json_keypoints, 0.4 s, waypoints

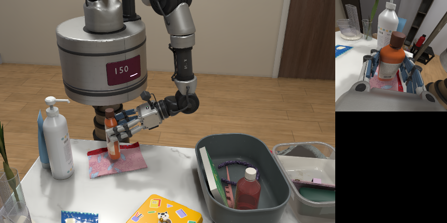R 344 -162 132, -44 -84 -32, -88 47 -1, 62. Camera 1262 -633 788, -69 52 -50, 60 80 0
{"arm": {"points": [397.1, -62.1, 170.8, 380.0, -181.6, 132.3, 308.0, -143.1, 131.4]}}

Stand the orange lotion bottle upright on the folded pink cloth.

{"arm": {"points": [397.8, -61.7, 168.3, 375.4, -178.6, 130.0, 313.5, -145.4, 129.4]}}
